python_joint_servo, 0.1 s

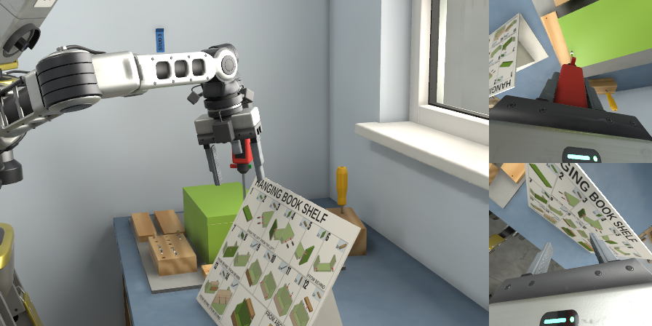R joints 127 58 -122 95 -76 80 -28, 483 -330 308, 17 0 -98, 86 -49 15, 72. L joints 95 3 -80 55 84 -92 21, 568 -8 297, 16 -8 -98, 51 86 1, 42. Torso joints 443. Base. Camera 186 -1546 613, 24 95 -22, 97 -25 -3
right.servo_j([2.216, 1.011, -2.130, 1.660, -1.334, 1.402, -0.496])
right.gripper.move(0.072)
left.servo_j([1.656, 0.055, -1.394, 0.957, 1.462, -1.607, 0.365])
left.gripper.move(0.042)
torso.move(0.443)
base.move(0.000, 0.000, 0.000)

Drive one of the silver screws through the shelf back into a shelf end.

right.servo_j([2.213, 1.005, -2.130, 1.651, -1.331, 1.401, -0.500])
left.servo_j([1.635, 0.048, -1.404, 0.937, 1.466, -1.607, 0.340])
left.gripper.move(0.031)
